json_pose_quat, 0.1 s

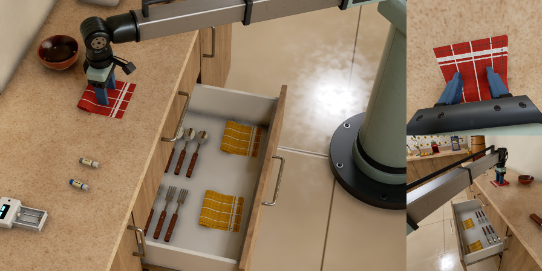R 1076 -187 452, 0 0 -100, 71 71 0, 50. Camera 1451 991 1770, -31 -54 -78, -86 51 -1
{"arm": {"position": [1.076, -0.187, 0.452], "rotation": [0.000, 0.382, 0.924, -0.001], "gripper": 0.050}}

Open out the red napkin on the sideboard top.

{"arm": {"position": [1.085, -0.195, 0.452]}}
